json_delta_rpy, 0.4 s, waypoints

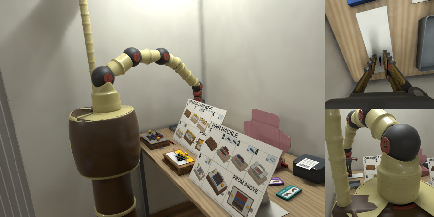R 700 376 32, 0 0 -100, -99 -11 0, 20. Base. Camera 93 -1473 662, 17 95 -25, 98 -20 -9

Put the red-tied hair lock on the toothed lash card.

{"arm": {"position": {"x": -0.4, "y": -0.2, "z": -1.0}, "grip": 0.00}, "base": {"forward": 0.1, "left": 0.3, "turn_left": 0.0}}
